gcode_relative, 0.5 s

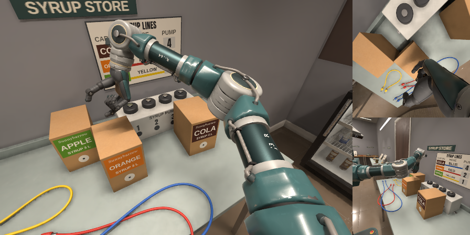R 618 -52 1145, -11 87 -49, 8 -48 -87, 42, tips 15 8 119, 15 86 122, 6 43 74, -10 40 66, -22 39 60. Base. Head -30 36. Camera 130 -47 1417, 70 -40 -59, -50 -87 0

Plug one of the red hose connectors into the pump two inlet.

G91 G1 X-51.3 Y64.2 Z-31.5 A-13.8 B-3.0 C13.5 S20.1
M100 (thumb) 1.0 9.3 -4.9
M100 (index) 1.5 -9.9 -6.7
